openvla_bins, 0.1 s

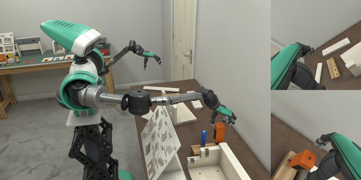R 447 175 1142, 7 89 45, 100 -9 3, 76, tips 15 2 125, 24 92 126, 6 93 125, -10 40 66, -22 39 59. L 128 -177 1632, 25 83 49, -95 31 -4, 96, tips 15 12 123, 21 -106 124, 4 -106 125, -12 -107 122, -28 -105 102. Base. Camera 971, -8 -88 -48

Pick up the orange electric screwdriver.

128 128 128 128 128 128 201 128 128 128 128 128 128 128 128 128 128 128 128 128 128 128 128 128 128 128 128 128 254 128 128 128 128 128 128 128 128 128 128 128 128 128 128 128 128 128 128
